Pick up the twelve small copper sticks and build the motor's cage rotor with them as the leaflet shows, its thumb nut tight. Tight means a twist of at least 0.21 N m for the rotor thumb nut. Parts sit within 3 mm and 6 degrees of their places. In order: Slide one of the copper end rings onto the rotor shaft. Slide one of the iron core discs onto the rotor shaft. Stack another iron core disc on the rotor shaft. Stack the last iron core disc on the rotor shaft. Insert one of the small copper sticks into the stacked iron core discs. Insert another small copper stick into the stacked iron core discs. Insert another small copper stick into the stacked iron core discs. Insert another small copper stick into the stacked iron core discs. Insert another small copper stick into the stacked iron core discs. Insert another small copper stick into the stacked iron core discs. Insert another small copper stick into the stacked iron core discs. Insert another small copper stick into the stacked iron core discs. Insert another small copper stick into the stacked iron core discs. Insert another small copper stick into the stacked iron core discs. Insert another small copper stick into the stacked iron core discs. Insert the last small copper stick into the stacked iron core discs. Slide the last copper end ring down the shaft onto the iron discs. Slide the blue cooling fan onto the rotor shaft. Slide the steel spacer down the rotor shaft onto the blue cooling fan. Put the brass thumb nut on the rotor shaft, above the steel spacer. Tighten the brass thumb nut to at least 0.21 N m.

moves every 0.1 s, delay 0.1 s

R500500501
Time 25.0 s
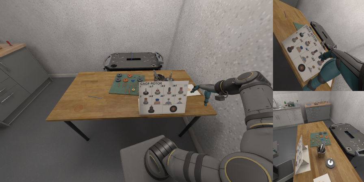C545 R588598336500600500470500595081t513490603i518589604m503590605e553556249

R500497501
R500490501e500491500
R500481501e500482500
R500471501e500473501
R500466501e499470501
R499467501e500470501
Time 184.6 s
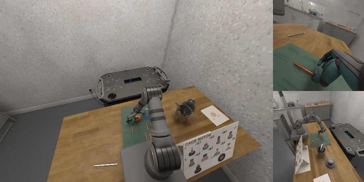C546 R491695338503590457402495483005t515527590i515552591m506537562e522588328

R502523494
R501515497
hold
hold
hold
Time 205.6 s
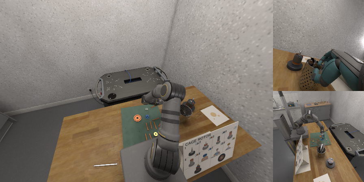C546 R566662368558577527580453462005t515527590i515552591m505537562e542579322

R476535482508524512500
R474533482509524511500
R473533482509524511500
R471531482509524510500
R470530482508525511500
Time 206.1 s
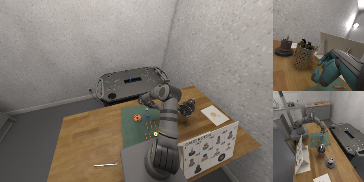C546 R557675360554582519569470434005t515527590i515552591m505537562e542587327

R468529482508525511500
R467528482508525511500
R466526483508524510500
R466524484508523509500
R471520486506519508500
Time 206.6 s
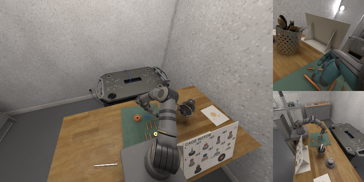C546 R545686353547587512547487412005t515527590i515552591m505537562e542593329

R476515489505515506500
R485510492503510504500
R492505496
hold
hold
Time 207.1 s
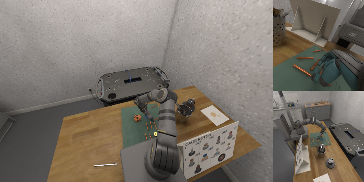C546 R537691350543590509532494405005t515527590i515552591m505537562e542595330

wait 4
R501500500
hold
hold
R509506503
R516512506e508510501
R520520508500499501500
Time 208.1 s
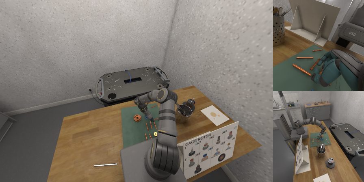C546 R539692350543590509532495405005t515527590i515552591m505537562e543596330

R518525507
R512526505
R506523503
R503516501
R501509500
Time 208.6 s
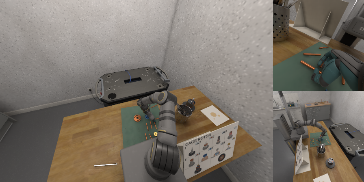C546 R543701352542590509532495406005t515527590i515552591m505537562e544603331

hold
hold
hold
R499499500t499502500i500498500
Rt499504500i500495500
Rt500504500
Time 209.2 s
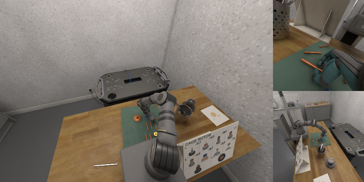C546 R543702352542590510532495406003t514529590i515551592m505537562e544604331

Rt500503500i500495500
Rt500503500i500495500
R500500501i501495500
R499501502t500500499i500498498
R499502504t501502498i501497497m500500498
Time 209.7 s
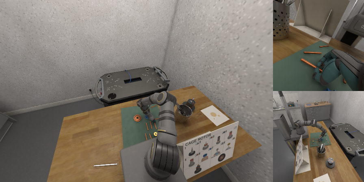C546 R543702352542590510532495406000t514531591i516547593m505537562e544604332

R499505504500500499500t501504497i501496496m500500497
R499506503
R499504503t501505498i501495498m500500497
R499502502
R499500502m500500497
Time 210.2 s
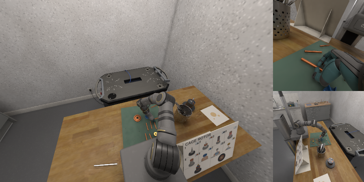C546 R543703354543590510532494406000t515532589i516547591m505537558e543605332

R500498501
R500495501
R500492501t500504498m500500498
R500487500
R500483500
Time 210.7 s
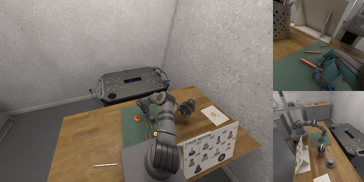C546 R543701354543590510533495406000t515531590i516547592m505537555e543604332

R500479500m500501498
R500478500
R500483500
hold
hold
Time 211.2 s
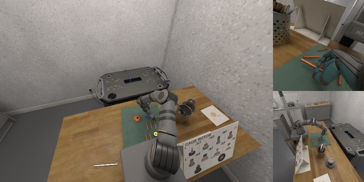C546 R542694354543590510532495406000t515531590i516547592m505538553e544598330

R500498500
hold
hold
R502488501500499500500
R505476503499497500500
R513466506496491498500
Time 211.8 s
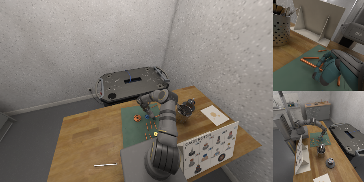C546 R543691354543590510533495406000t515531590i516547592m505538553e545596330

R520463509494484497500
R526464512492479496500
R529464514491476495500
R530465514490476494500
R531465515490476493500
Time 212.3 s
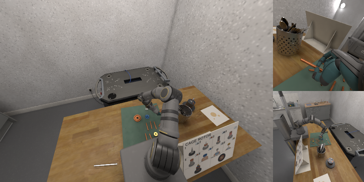C546 R552678358544589513555484418000t515531590i516547592m505538553e545587326

R530466514489476493500e504480489
R530466514489476492500e504480488
R529467514489475492500
R529468514490476491500
R529468514490476491500
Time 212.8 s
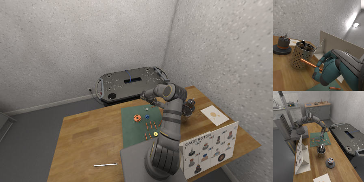C546 R563665363548586515575468442000t515531590i516547592m505538553e547579321

R529468514490476490500
R528468513489476490500
R528469513489476490500
R528470512489477490500
R527472512489477490500
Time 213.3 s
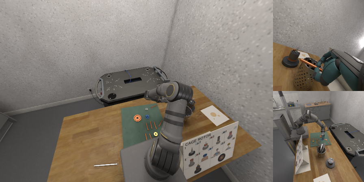C546 R574654369553582519584452473000t515531590i516547592m505538553e547571315

R525474512489477489500
R524475511489477489500
R523477510489477488500
R522479508489478488500
R521482507489478487500
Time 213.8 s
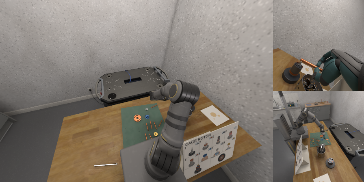C546 R583644373558577524579439506000t515531590i516547592m505538553e547565308

R520484506489479487500
R519486506489479487500
R518488505489479487500
R517490504489479486500
R515492503489479486500e506494488
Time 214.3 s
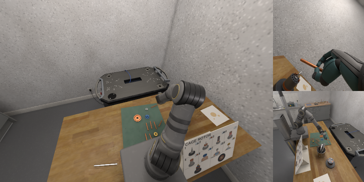C546 R591639375564571530562430535000t515531590i516547592m505538553e547561303

R514494502489479486500e507495488
R514495501488480486500
R514495501488480485500
R514495502488480485500t501505497
R514495501489479485500
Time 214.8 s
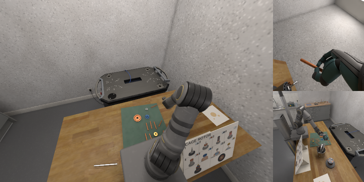C546 R596636376568563537535428559000t515531590i516547592m505538553e549559299

R514496501489479486500
R515496501489479486500
R515496502488480485500
R517498502488480485500
R519500503488480485500
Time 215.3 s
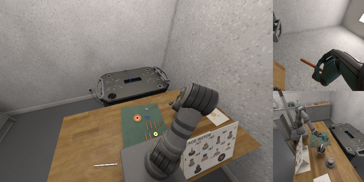C546 R602634377568556546503434575000t515531590i516546592m505538553e552559296

R522502503489480485500
R523504503489480485500
R526506504489480484500
R528509504489480484500
R531511506489480483500
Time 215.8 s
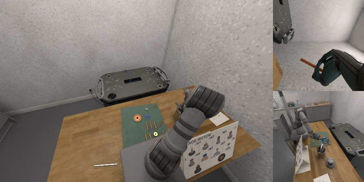C546 R611636379566550556471448580000t515531590i516546592m505538553e558561296

R533514506489481484500
R537517507488481483500
R539520507489481483500
R541522507489481483500
R542523507489481483500
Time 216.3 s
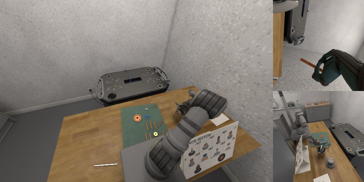C546 R625642382561545565442469575000t515531590i516546592m505538553e568571300

R543524508489482483500
R542525508489482483500
R538531507490484484500
R530536506492487487500
R520539504495491491500
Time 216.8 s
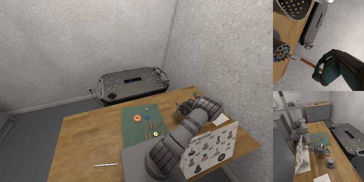C546 R640652385555542573422493562000t515531590i516546592m505538553e578588305

R510536502
R504525501
hold
hold
hold
